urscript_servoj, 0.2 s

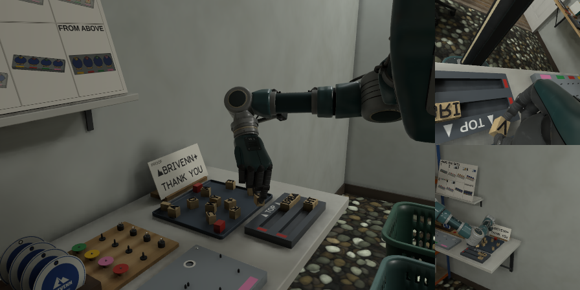R joints 21 53 -28 88 89 -104 -116, 388 -305 64, 2 1 -100, -69 73 0, 10, tips 15 29 124, 15 64 126, 6 45 62, -11 43 56, -22 42 51. Torso joints 780. Base. Camera 87 390 412, 49 -83 -29, -87 -50 -3
servoj([0.3655, 0.9273, -0.4817, 1.5296, 1.5549, -1.8079, -2.0295])
rq_move(228)
set_thumb([0.015, 0.029, 0.124])
set_index([0.015, 0.064, 0.126])
set_middle([0.006, 0.045, 0.062])
set_ring([-0.011, 0.043, 0.056])
set_little([-0.022, 0.042, 0.051])
set_torso([0.780])
set_base([0.000, 0.000, 0.0000])

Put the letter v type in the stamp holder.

servoj([0.4205, 0.9766, -0.5985, 1.5473, 1.5707, -1.8165, -2.1365])
rq_move(255)
set_thumb([0.016, 0.038, 0.122])
set_index([0.016, 0.054, 0.123])
set_ring([-0.011, 0.043, 0.055])
set_little([-0.021, 0.042, 0.051])
